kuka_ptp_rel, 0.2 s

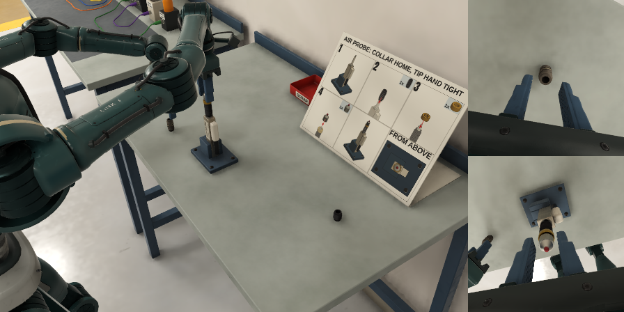R joints 94 0 -93 47 -85 91 61, 577 -1 210, 0 0 -100, -24 -97 0, 30. L joints 81 29 -97 65 87 -77 37, 571 201 67, 0 0 -100, 0 100 0, 37. Torso joints 466. Base. Camera -33 -880 850, 48 62 -62, 75 -66 -7

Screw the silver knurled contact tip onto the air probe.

R: PTP_REL {A1 -0.10, A2 -0.10, A3 0.27, A4 -0.06, A5 -0.46, A6 0.37, A7 -23.29}
